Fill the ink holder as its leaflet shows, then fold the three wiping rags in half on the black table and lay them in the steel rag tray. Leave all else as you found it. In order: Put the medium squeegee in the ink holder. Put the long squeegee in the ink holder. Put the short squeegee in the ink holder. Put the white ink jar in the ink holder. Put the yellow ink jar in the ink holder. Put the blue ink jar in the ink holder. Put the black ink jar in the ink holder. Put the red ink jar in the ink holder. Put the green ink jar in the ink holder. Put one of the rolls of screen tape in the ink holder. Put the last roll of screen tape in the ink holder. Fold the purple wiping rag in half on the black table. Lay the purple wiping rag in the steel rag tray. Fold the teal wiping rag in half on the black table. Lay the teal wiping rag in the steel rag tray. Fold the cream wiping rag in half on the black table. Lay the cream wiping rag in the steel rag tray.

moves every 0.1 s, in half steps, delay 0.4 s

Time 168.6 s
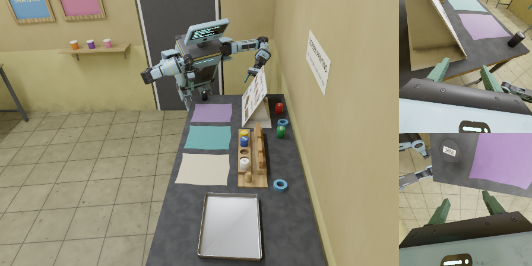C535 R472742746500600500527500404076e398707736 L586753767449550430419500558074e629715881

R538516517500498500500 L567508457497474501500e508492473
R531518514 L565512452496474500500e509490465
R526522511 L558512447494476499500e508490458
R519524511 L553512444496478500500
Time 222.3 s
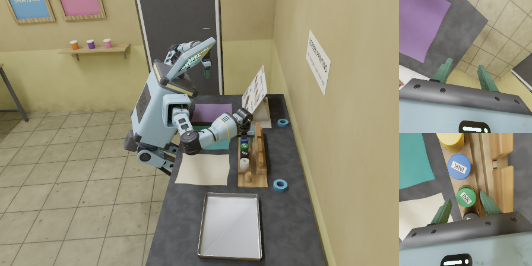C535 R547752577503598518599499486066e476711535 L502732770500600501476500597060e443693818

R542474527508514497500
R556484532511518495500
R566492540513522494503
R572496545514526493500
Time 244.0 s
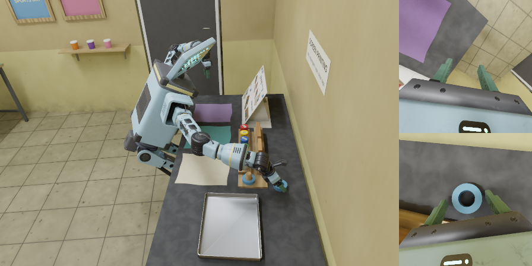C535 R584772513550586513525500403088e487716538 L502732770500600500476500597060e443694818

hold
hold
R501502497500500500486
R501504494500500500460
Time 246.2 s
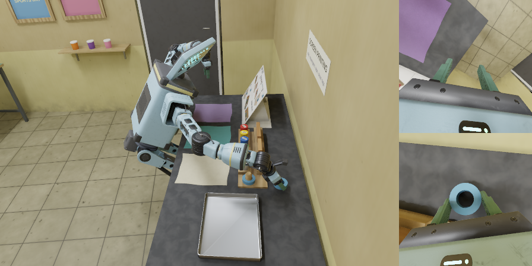C535 R584769512550586513525500403066e487716538 L502732770500600501476500597060e443694818

R460458508500482500500
R457468512500478500500
R456476513500474500500e472496490
R456482518501470502500
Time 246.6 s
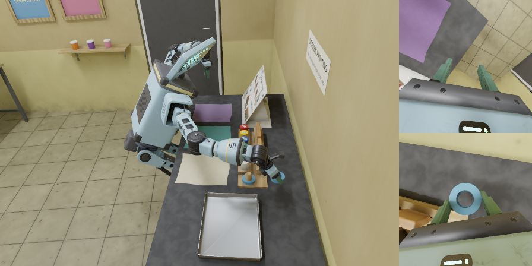C535 R579758513549586516531500405066e483713537 L502732770500600500476500597060e443694818

R458488519501468502500
R456490520500468500500
R456490520500468500500
R456490520501468502500
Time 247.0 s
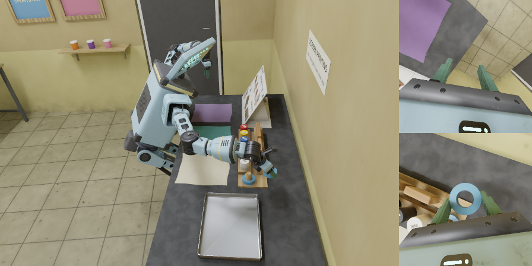C535 R569751515545586524548500412066e475711535 L502733770500600500476500597060e443694818

R458492519501470502500
R460498515500476500500
R463502513500480500500
R468506510500486500500
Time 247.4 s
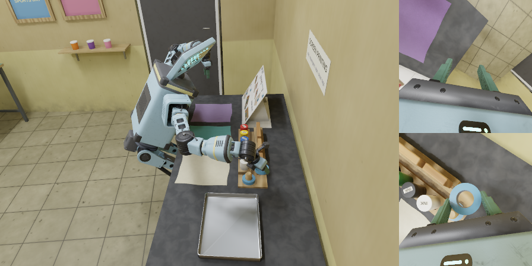C535 R559749520538586534568500427066e470710534 L502732770500600500476500597060e443694818

R473512506501492502500
R478512503501496502500
R484510501
R490508500
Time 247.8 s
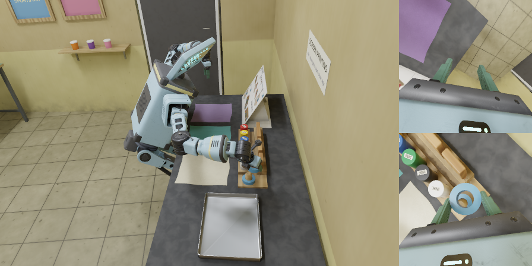C535 R551748523531586540580500440066e465709533 L502732770500600500476500597060e443694818

R493506500
hold
hold
hold
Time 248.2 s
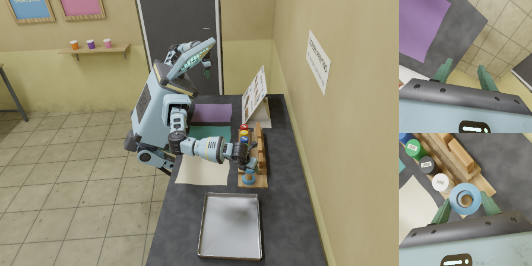C535 R546751524529586542581501442066e461708533 L502732770500600500476500597060e443694818

R500502500
R500508500
R498512501
R497512499
R497510499
R497510499
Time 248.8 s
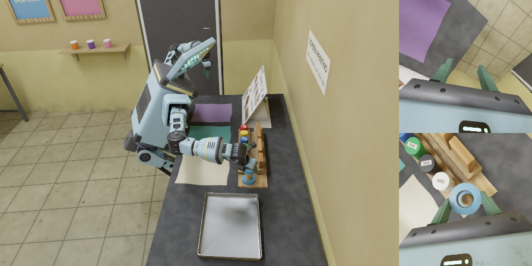C535 R546752524529586542581501442066e460708533 L502732770500600500476500597060e443694818

R498510501
R498512501
R500512500
R502510499
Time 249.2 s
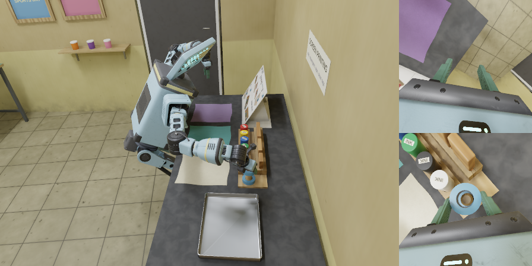C535 R546754524529586542581501442066e459708533 L502732770500600500476500597060e443694818

R500510500
R500512500
R500510500
R500510500
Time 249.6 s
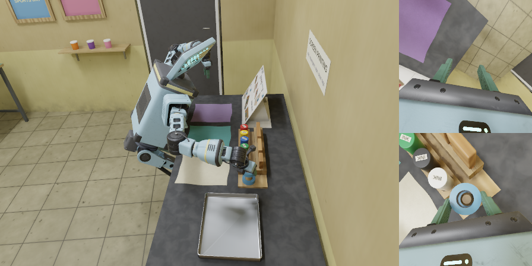C535 R545757524529586542581500442066e459708533 L502732770500600500476500597060e443694818

R498512501
R498512501
R499510498
R499510498
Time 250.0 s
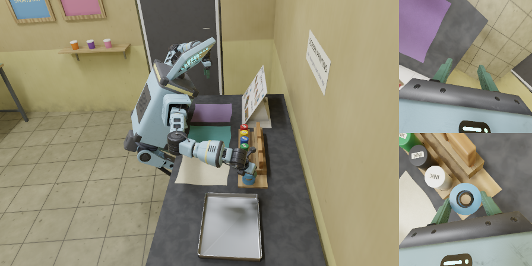C535 R545759524529586542581501442066e459708533 L502732770500600500476500597060e443694818

R500512500e502510499
R501512502
R501510502
R500508500
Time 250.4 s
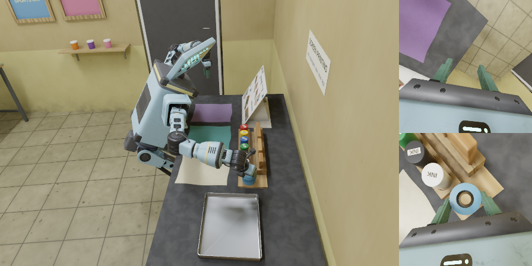C535 R545762524529586542581501442066e459709533 L502732770500600500476500597060e443694818

R500506500
R500504500
R500504500
R500504500
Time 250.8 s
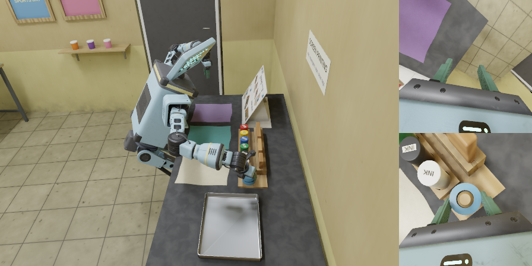C535 R545764524529586542581501442066e459710533 L502732770500600500476500597060e443694818

R500504500
R500504500
R500506500
R500510500500500500500
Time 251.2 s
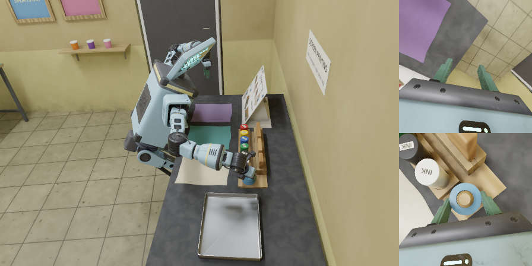C535 R545766524529586542581501442066e459710533 L502732770500600500476500597060e443694818

R500500500
hold
hold
hold
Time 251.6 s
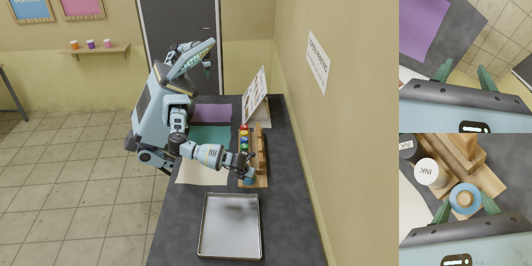C535 R545766524530586542581500442066e459710533 L501732770500600500476500597060e443694818

hold
hold
R500500500500500500518
hold
hold
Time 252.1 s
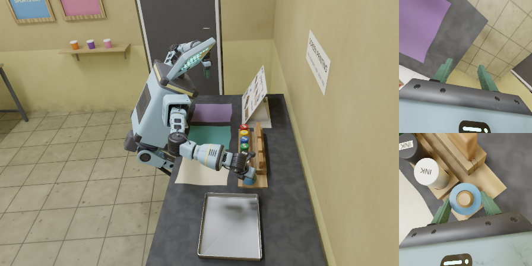C535 R545766524530586542581500442066e459710533 L502732770500600500476500597060e443694818

hold
hold
hold
R499496498
R498490497
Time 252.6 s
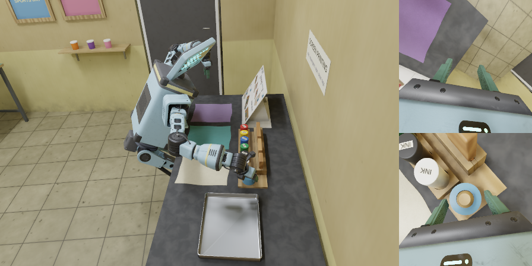C535 R545766524530586542581500442084e459710533 L502732770500600500476500597060e443694818

R494478492
R493468490
R490462490
R489456491498500501503
R487452499497504502500
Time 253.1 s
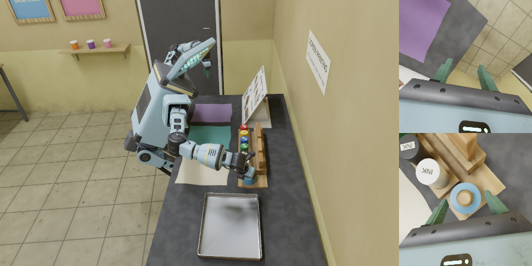C535 R545764524530586542581500442084e459710533 L502732770500600500476500597060e443694818

R487454513498506504487
R485458532497510507500
R486464546494512509482
R482470558492516510500
